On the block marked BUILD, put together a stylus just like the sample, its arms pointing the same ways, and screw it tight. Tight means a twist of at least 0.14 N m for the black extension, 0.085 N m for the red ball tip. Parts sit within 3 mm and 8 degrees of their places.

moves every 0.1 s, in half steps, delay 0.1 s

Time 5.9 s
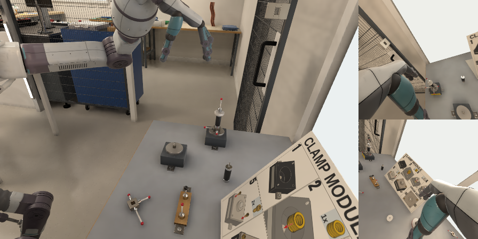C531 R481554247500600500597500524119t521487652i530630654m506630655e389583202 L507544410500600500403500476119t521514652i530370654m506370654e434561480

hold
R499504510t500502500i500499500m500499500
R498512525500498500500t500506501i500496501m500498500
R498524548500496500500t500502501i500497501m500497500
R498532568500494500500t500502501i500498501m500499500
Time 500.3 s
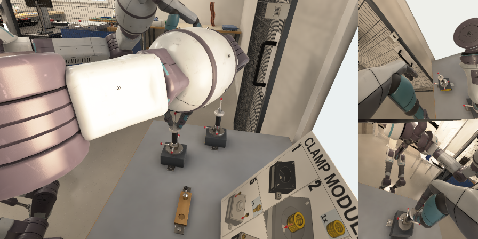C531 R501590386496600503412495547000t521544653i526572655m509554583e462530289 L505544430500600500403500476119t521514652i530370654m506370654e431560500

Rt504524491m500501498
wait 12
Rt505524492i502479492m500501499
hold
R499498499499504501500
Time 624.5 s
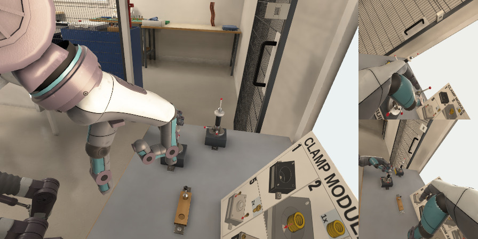C531 R488562306500600500583500555060t521503653i521613655m509554593e390553221 L499592387551500414415489449010t521463654i523421655m509446593e389633507

hold
hold
L500500500t500499499i500501500
L500500500501500499500
L500500500501498499500
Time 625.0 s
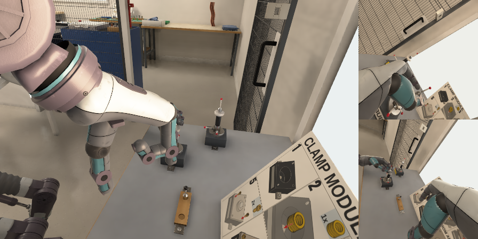C531 R488562306500600500583500555060t521503653i521613655m509554593e390553221 L499592387549500413413489451009t521462653i523421655m509446593e389632508

hold
L499500499500496500500
L499502499500496500500
L499502499500494500500
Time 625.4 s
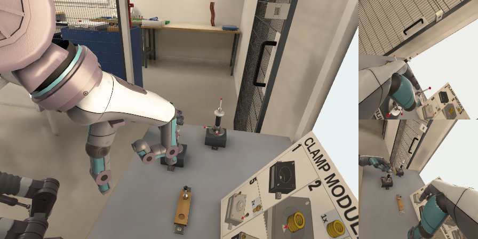C531 R488562306500600500583500555060t521503653i521613655m509554593e390553221 L499592387551500414414490450008t522462653i524422655m509446593e389633507

L500500500500494500500
L500500497500492500500
L500500497500492500500
L499500496499492499500e503512483
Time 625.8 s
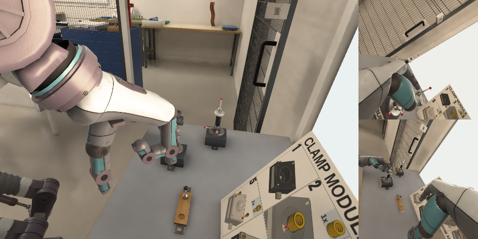C531 R488562306500600500583500555060t521503653i521613655m509554593e390553221 L499592387555500416417490446008t522462653i524422655m509446593e389635505

L499500499499492499500
L499502496500494500500
L500502497500496500500
L500500497500496500500
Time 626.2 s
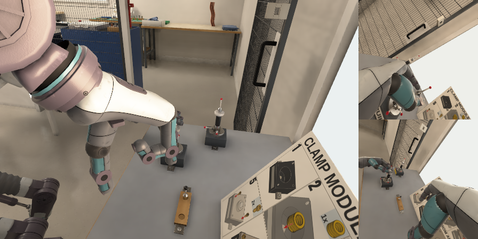C531 R488562306500600500583500555060t521503653i521613655m509554593e390553221 L499592387558500419419490442008t522462653i524422655m509446593e389637502

L500500500
L500498500500496500500
L500500500500496500500
L499502499500494500500
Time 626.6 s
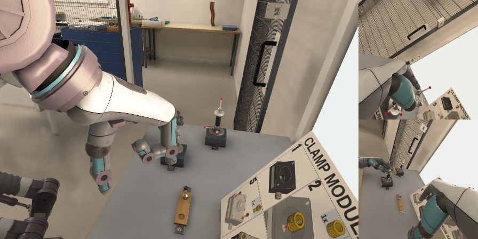C531 R488562306500600500583500555060t521503653i521613655m509554593e390553221 L499592387560500420421490440008t522462653i524422655m509446593e390638500

L499502499500492500500
L499502499500492500500t500498500i500503500
L500502497500492500500t500500501i500501500
L501502499500490500500
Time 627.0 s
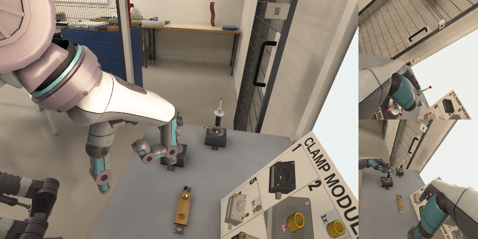C531 R488562306500600500583500555060t521503653i521613655m509554593e390553220 L499592387564500423423490437008t522462653i524422655m509446593e389641497

L500502497500490500500t500501500i500499500
L500500497500492500500
L500500497500492500500
Le504504490
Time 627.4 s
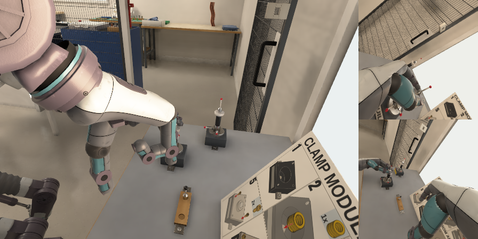C531 R488562306500600500583500555060t521503653i521613655m509554593e390553221 L499593386568500427427490432008t522462653i524423655m509446593e390644493

hold
L500500500500498500500
hold
L499500499500498500500
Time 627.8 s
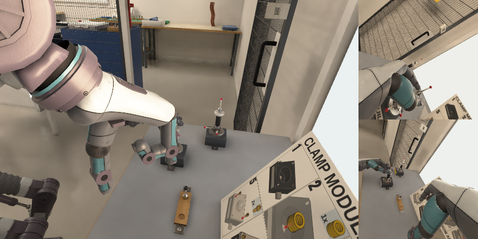C531 R488562306500600500583500555060t521503653i521613655m509554593e390553221 L500593386570500429429490430008t522462653i524422655m509446593e390644491

L500500500500498500500
hold
L501500499500498500500
L500500497
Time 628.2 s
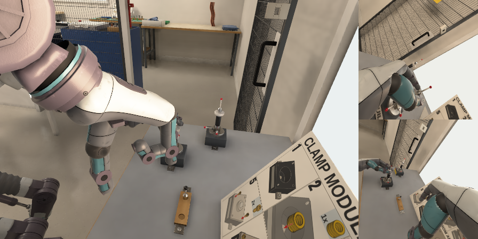C531 R488562306500600500583500555060t521503653i521613655m509554593e390553221 L500593386571500430430490429008t522462653i524422655m509446593e390645491

L499500499500498500500
hold
L500500500
hold
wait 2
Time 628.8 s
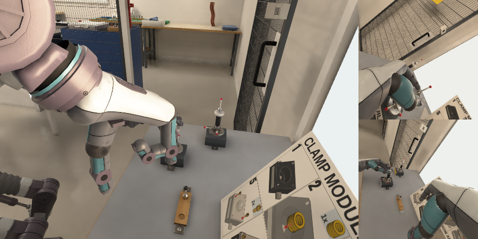C531 R488562306500600500583500555060t521503653i521613655m509554593e390553221 L500593386572500430431490429007t522462653i524423655m509446593e390645489

Lt500498500i500502500
L499500501t499500500i499500500
Lt500497500i500503500
Lt500496500i501505500
hold
Lt500496500i501505500
Lt500499500i500501500
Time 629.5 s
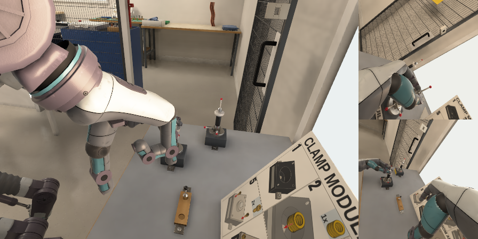C531 R488562306500600500583500555060t521503653i521613655m509554593e390553221 L499593386572500430431490429002t522459653i524427655m509446593e390645489

Lt500496499i500504499m500500499
Lt501493497i501508497m500500496
Lt501491497i502509497
Lm500500496
Lt500491498i501509497m500500496
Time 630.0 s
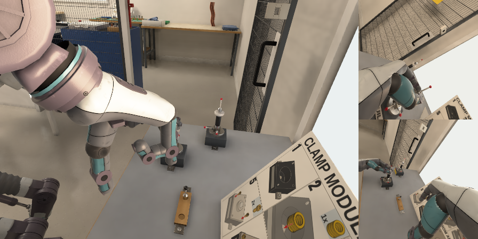C531 R488562306500600500583500555060t521503653i521613655m509554593e390553220 L499593386572500430431490429000t522458653i524429655m509446589e390645489

Lm500500496
Lt501491498m500500496
hold
Lm500500496
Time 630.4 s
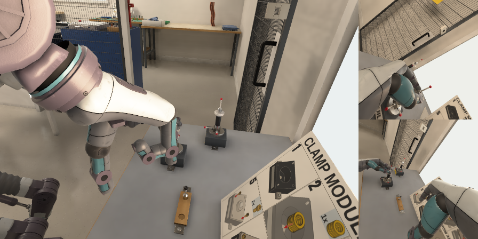C531 R488562306500600500583500555060t521503653i521613655m509554593e390553221 L499593386572500430431490429000t521457653i524429655m509446585e390645489

hold
Lm500500496
L499498501
L499496501m500499498
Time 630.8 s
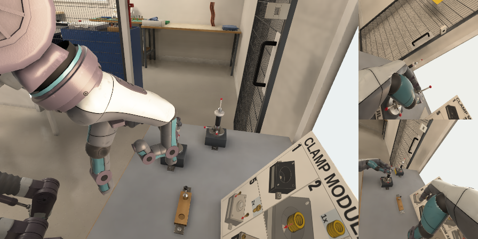C531 R488562306500600500583500555060t521503653i521613655m509554593e390553221 L499593386572500430431490429000t521457653i524429655m509445580e390645489

L500494500
L500492500
hold
hold
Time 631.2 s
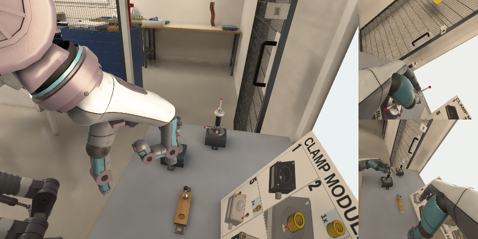C531 R488562306500600500583500555060t521503653i521613655m509554593e390553221 L500592386572500430431490429000t520457653i524429655m509445579e391645489

hold
hold
hold
hold
hold
Lt504491498
hold
hold
hold
hold
Lt505491498
hold
hold
hold
hold
hold
hold
hold
Lt506491498i501508498
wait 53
L499500501
L497502503t507486496i502512496
L497504503t506484495i502514495
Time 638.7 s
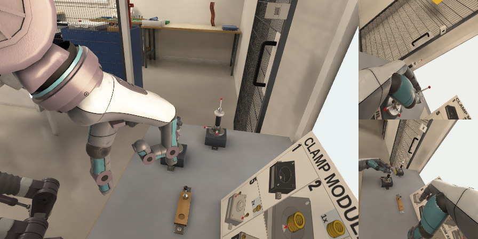C531 R488562306500600500583500555060t521503653i521613655m509554593e390553221 L500592386572500430431490429000t521457653i524429655m509444578e391645489

L499504504t506482494i503516494e497498506
L499504504
hold
Li502515495
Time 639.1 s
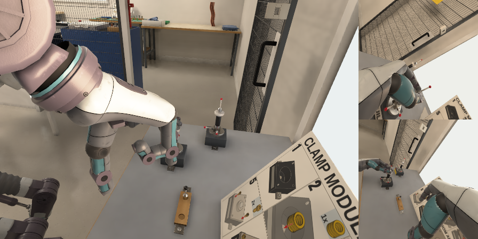C531 R488562306500600500583500555060t521503653i521613655m509554593e390553220 L500593386572500430431490429000t523457653i525430655m509444578e390645490

hold
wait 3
L497502506499502501500
hold
L499502504500504500500
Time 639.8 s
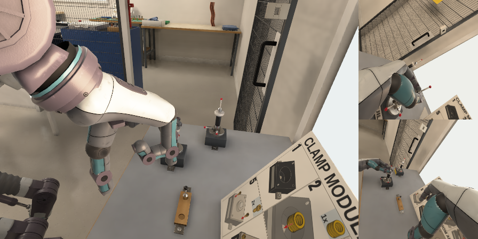C531 R488562306500600500583500555060t521503653i521613655m509554593e390553220 L500593386571500430430490429000t523457653i524430655m509444578e390645490

L499502504500504500500t503482494
L497502506500506500500
L497502506500506500500
L499502504500506500500
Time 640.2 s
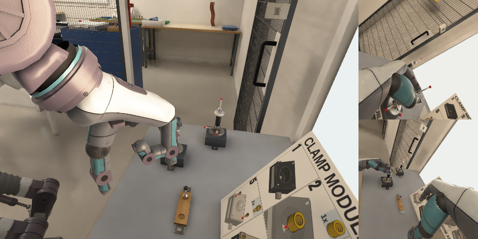C531 R488562306500600500583500555060t521503653i521613655m509554593e390553220 L500593386569500428428490431000t523457653i524430655m509444578e390644491

L499502504499508501500
L497502506499508501500e499484527
L499502507500510500500
L500502506500510500500
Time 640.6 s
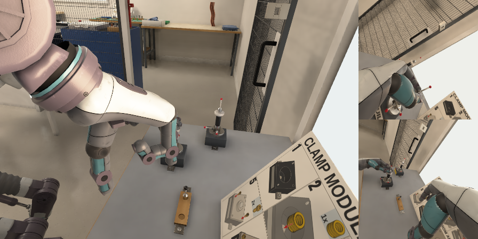C531 R488562306500600500583500555060t521503653i521613655m509554593e390553221 L500593386565500424425490435000t522457653i524430655m509444578e390642495

L500502506500510500500
hold
L499502504501504501500
L499502504500504503500
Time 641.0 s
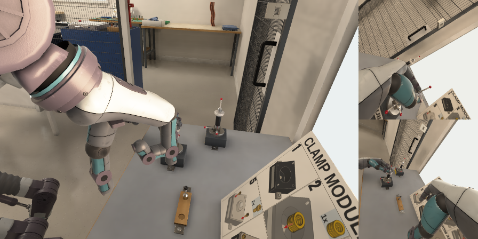C531 R488562306500600500583500555060t521503653i521613655m509554593e390553221 L500593386562499421422490439000t523457653i524430655m509444578e390640498

L499502504500504500500
L499502504500504500500
L497502506500504500500
L499502504500506500500
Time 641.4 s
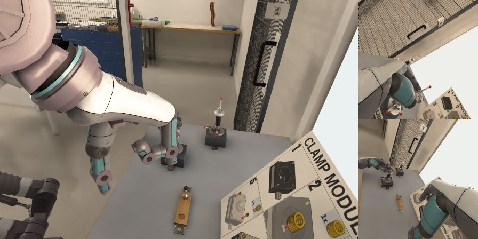C531 R488562306500600500583500555060t521503653i521613655m509554593e390553221 L500593386560500420420490441000t523457653i524430655m509444578e390639500

L499502504500508500500
L500502506500510500500
L500502506499508501500
L499502504499506501500
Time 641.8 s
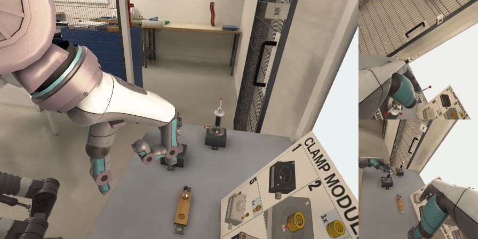C531 R488562306500600500583500555060t521503653i521613655m509554593e390553221 L500593386555500417417490445000t523457653i524430655m509444578e389637502

hold
L499502504501502501500
L499502504501502501500
L497502506500504500500
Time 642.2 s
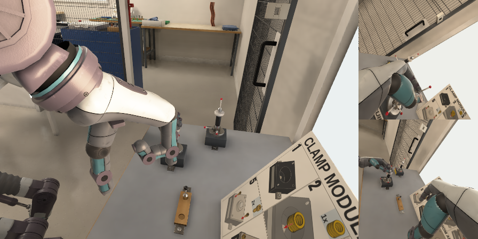C531 R488562306500600500583500555060t521503653i521613655m509554593e390553221 L500593386554500416416490446000t523457653i524430655m509444578e390636504

hold
hold
L499502504500504500500
hold
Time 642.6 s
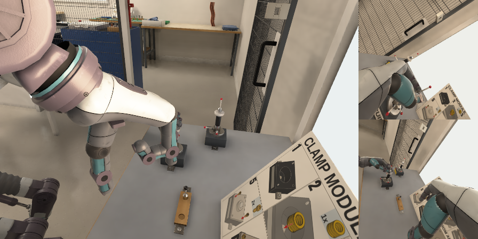C531 R488562306500600500583500555060t521503653i521613655m509554593e390553221 L500593386553500415415490448000t523457653i524430655m509444578e389635505

hold
Lt502482494
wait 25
Lt501483494
hold
hold
hold
hold
hold
hold
hold
Lt502480493i503518493
Lt502479493
hold
L499504504501502501500
L497504506501504501500
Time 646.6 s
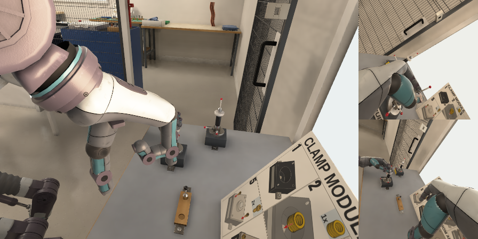C531 R488562306500600500583500555060t521503653i521613655m509554593e390553221 L500593386551500414415490449000t522457653i524430655m509444578e389635505

hold
L499504504499504501500
L499504504499506501500
L499504504500508500500
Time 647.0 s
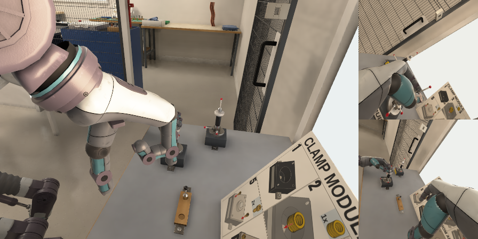C531 R488562306500600500583500555060t521503653i521613655m509554593e390553221 L500593386549500413413490451000t522457653i524430655m509444578e390633506

L499504504500508500500e499480521
L500504506500508500500
L500502506500508500500
L499504507501508501500
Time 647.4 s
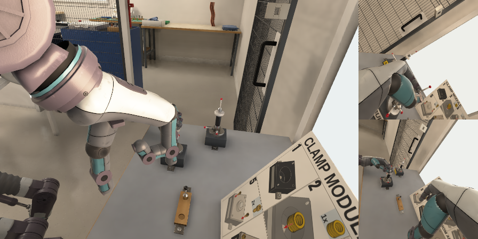C531 R488562306500600500583500555060t521503653i521613655m509554593e390553221 L500593386545500411411490456000t522456653i524430655m509444578e390630509

L499504507501508501500
L499504507500508500500
L500502508500508500500
L499502507500506500500
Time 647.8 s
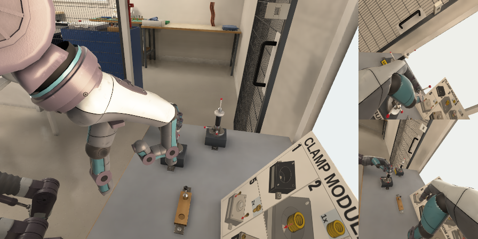C531 R488562306500600500583500555060t521503653i521613655m509554593e390553220 L500593386540500408409490460000t522456653i524430655m509444578e391627512

L499502507500506500500
hold
L499504507501504501500
hold
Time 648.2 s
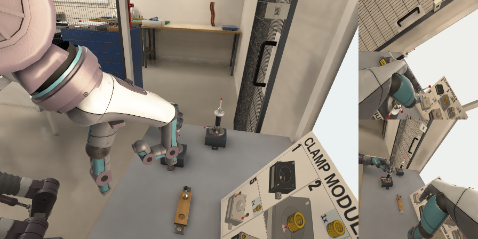C531 R488562306500600500583500555060t521503653i521613655m509554593e390553221 L500593386537500407407490463000t522456653i524430655m509444578e391625514

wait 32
L497504509
hold
L496504510
L497504511
L497504511
L497504511500502500500
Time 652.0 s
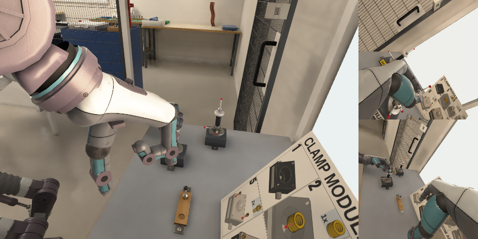C531 R488562306500600500583500555060t521503653i521613655m509554593e390553220 L500593386536500407407490464000t522456653i524430655m509444578e391624515

hold
L497504511499502501500
L497504511499504501500
L497504511500504500500
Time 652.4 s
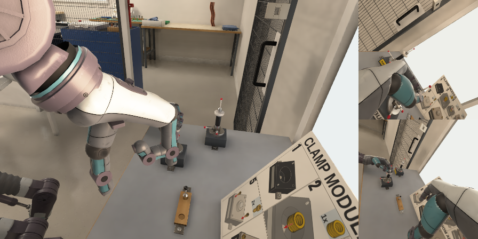C531 R488562306500600500583500555060t521503653i521613655m509554593e390553220 L500593386535500406407490466000t522456653i524430655m509444578e391623515

L497504511500504500500
L497504511500506500500
L499502513500506500500
L499502513500506500500
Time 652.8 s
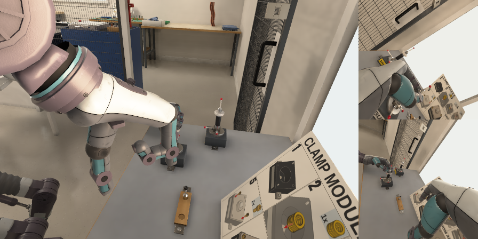C531 R488562306500600500583500555060t521503653i521613655m509554593e390553221 L500593386531500405406490469000t522455653i524430655m509444578e391621517

L500502511501506501500
L500502511501508501500
L500502511500508500500
L500502511500508500500
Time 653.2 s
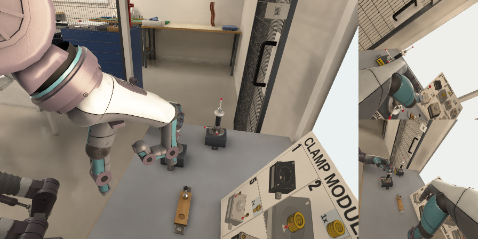C531 R488562306500600500583500555060t521503653i521613655m509554593e390553221 L500593386527500404404490473000t522456653i524430655m509444578e392617519

L500502511500508500500
L502502513500508500500
L500502511499508501500
L500502511500506500500
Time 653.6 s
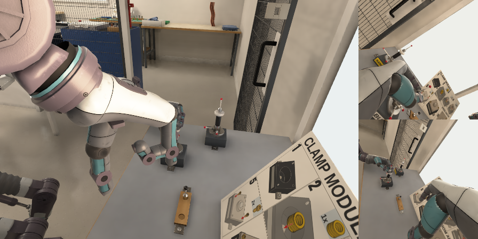C531 R488562306500600500583500555060t521503653i521613655m509554593e390553221 L500593386522500402403490479000t521456653i524430655m509444578e393613521

L500502511501506501500
L500502511501506501500
L500502511
L500502511500504500500
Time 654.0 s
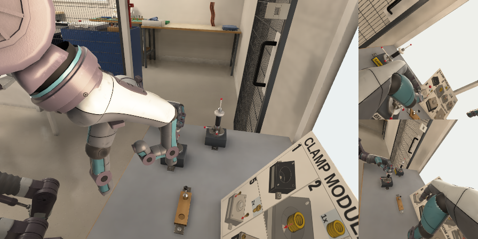C531 R488562306500600500583500555060t521503653i521613655m509554593e390553221 L500593386517500402402490483000t521456653i524430655m509444578e395609523

hold
hold
hold
hold
hold
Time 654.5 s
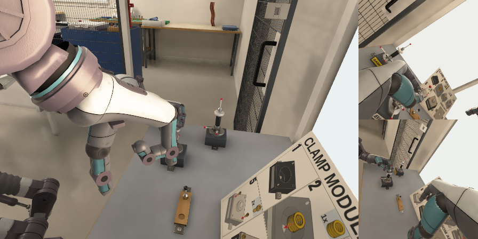C531 R488562306500600500583500555060t521503653i521613655m509554593e390553221 L500593387516500401402490484000t521456653i524430655m509444578e395607524

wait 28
L499500501
hold
hold
hold
hold
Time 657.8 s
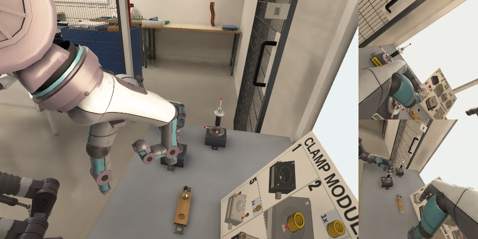C531 R488562306500600500583500555060t521503653i521613655m509554593e391553221 L500593386516500401402490484000t521455653i524430655m509444578e395608523

L500500500
hold
L499500501
hold
L500500500
hold
